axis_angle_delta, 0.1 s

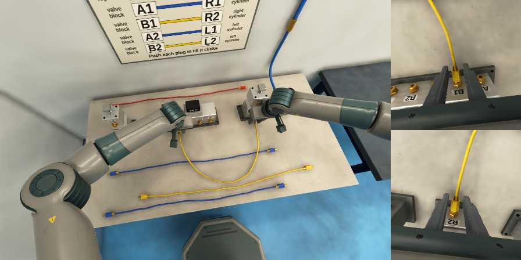R 712 -200 45, 20 0 -98, 0 100 0, 31. L 711 162 50, 20 0 -98, 0 100 0, 31. Base. Camera 387 121 797, 39 -4 -92, -14 -99 -1

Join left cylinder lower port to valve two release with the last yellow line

right position: -0.3 -0.1 0.7; rotation: 0.01 0.05 -1.00 0.8
left position: -0.3 0.1 0.7; rotation: 0.16 -0.24 0.96 0.8
